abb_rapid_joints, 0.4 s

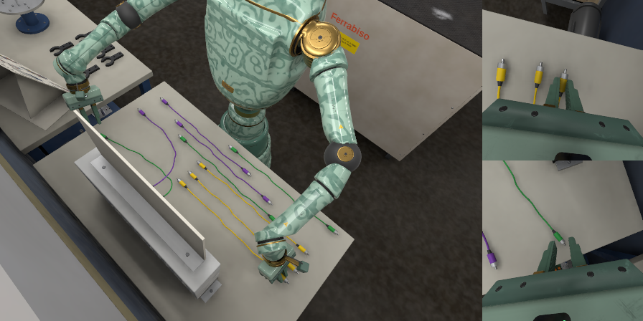R joints 49 37 -44 71 97 -86 -42, 566 -263 77, 20 39 -90, 98 -15 15, 25. L joints 62 55 -83 60 81 -84 130, 479 571 31, -1 43 -90, 100 0 -1, 13. Torso joints 424. Base. Camera 721 507 982, -41 -28 -87, -68 73 9
T_ROB_R: MoveAbsJ [49.0,37.2,-44.1,70.6,96.8,-86.2,-41.8], vmax, fine, tool0;
T_ROB_R: g_MoveTo 24.7;
T_ROB_L: MoveAbsJ [62.5,54.8,-82.6,60.3,80.8,-83.9,130.0], vmax, fine, tool0;
T_ROB_L: g_MoveTo 12.6;
Set_torso [423.8];
Set_base [0.0,0.0,0.0];

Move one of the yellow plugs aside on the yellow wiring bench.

T_ROB_R: MoveAbsJ [49.1,37.3,-44.1,70.7,96.9,-86.3,-41.7], vmax, fine, tool0;
T_ROB_L: MoveAbsJ [61.3,51.8,-80.5,44.2,80.4,-75.0,114.6], vmax, fine, tool0;
T_ROB_L: g_MoveTo 0.4;
Set_base [0.1,0.0,0.0];
